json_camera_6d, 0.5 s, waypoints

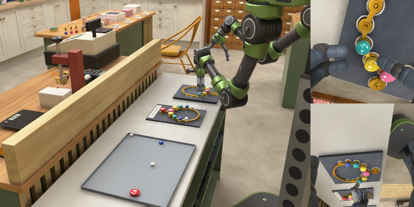R 392 -295 2174, -8 98 17, 95 13 -30, 126, tips 0 -75 146, 12 74 147, -12 74 147. L 257 -77 1963, 0 94 34, 6 -34 94, 37, tips 0 28 130, 12 -26 131, -12 -27 130. Base. Camera 1608, 0 -91 -41
{"right": {"position": [0.392, -0.295, 2.174], "rotation": [0.313, -0.135, 0.940, 0.946, 0.129, -0.297], "gripper": 0.126, "thumb": [0.000, -0.075, 0.146], "index": [0.012, 0.074, 0.147], "middle": [-0.012, 0.074, 0.147]}, "left": {"position": [0.257, -0.077, 1.963], "rotation": [-0.998, -0.026, 0.059, 0.064, -0.338, 0.939], "gripper": 0.037, "thumb": [0.000, 0.028, 0.130], "index": [0.012, -0.026, 0.131], "middle": [-0.012, -0.027, 0.130]}, "base": [0.000, 0.000, 0.000]}

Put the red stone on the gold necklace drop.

{"right": {"position": [0.392, -0.295, 2.174], "rotation": [0.313, -0.135, 0.940, 0.946, 0.129, -0.297], "gripper": 0.126, "thumb": [0.000, -0.075, 0.146], "index": [0.012, 0.074, 0.147], "middle": [-0.012, 0.074, 0.147]}, "left": {"position": [0.185, -0.017, 1.790], "rotation": [-0.980, 0.075, -0.182, -0.197, -0.343, 0.919], "gripper": 0.037, "thumb": [0.000, 0.028, 0.130], "index": [0.012, -0.027, 0.131], "middle": [-0.012, -0.027, 0.130]}, "base": [0.000, 0.000, 0.000]}
